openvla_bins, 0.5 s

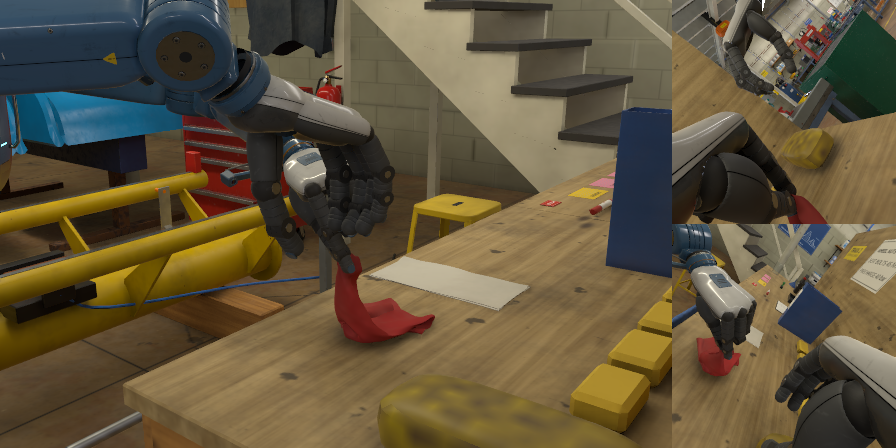R -21 5 792, 14 91 39, 72 -36 59, 50, tips 21 31 176, 30 102 178, 6 102 177, -18 103 172, -39 106 155. L 14 54 1032, 40 91 -10, -24 21 95, 0, tips 17 -57 178, 24 -75 179, 9 -64 89, -15 -61 79, -31 -60 72. Camera 1345, -1 -96 -28

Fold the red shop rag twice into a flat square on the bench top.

128 128 128 128 128 128 94 128 128 128 128 128 128 128 128 128 128 128 128 128 128 128 106 164 108 128 128 128 0 128 128 128 128 128 128 128 128 128 128 128 128 128 128 128
